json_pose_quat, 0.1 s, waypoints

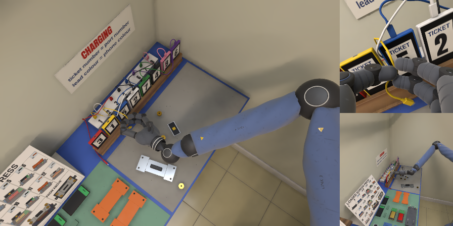R 545 -962 946, 60 -76 -25, -76 -46 -45, 0, tips 0 -10 159, 15 6 161, -15 4 161. Base. Camera 427 -610 1880, -8 -35 -94, -98 19 1
{"arm": {"position": [0.545, -0.962, 0.946], "rotation": [0.124, 0.610, -0.504, 0.598], "gripper": 0.000, "thumb": [0.000, -0.010, 0.159], "index": [0.015, 0.006, 0.161], "middle": [-0.015, 0.004, 0.161]}, "base": [0.000, 0.000, 0.000]}

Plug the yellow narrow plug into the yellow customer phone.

{"arm": {"position": [0.535, -0.948, 0.931], "rotation": [0.073, 0.639, -0.573, 0.507], "thumb": [0.000, -0.004, 0.156], "index": [0.015, 0.000, 0.158], "middle": [-0.015, 0.000, 0.158]}}
